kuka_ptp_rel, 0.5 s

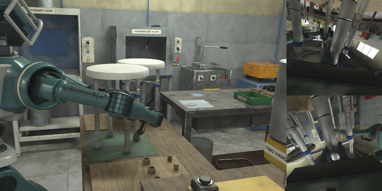R joints 73 75 -99 85 7 73 63, 446 -288 229, 15 99 1, -99 15 0, 25. L joints 88 8 -125 56 38 61 56, 536 -113 229, -16 -99 0, 99 -16 0, 25. Torso joints 327. Base. Camera -476 -1082 607, 78 58 -25, 60 -80 2

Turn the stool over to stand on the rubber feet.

R: PTP_REL {A1 -1.01, A2 -0.54, A3 -0.15, A4 -0.67, A5 0.28, A6 0.22, A7 -1.16}
R: GRIP(0.0)
L: PTP_REL {A1 -1.24, A2 -0.36, A3 0.00, A4 -1.10, A5 -0.33, A6 0.46, A7 -0.46}
L: GRIP(0.0)
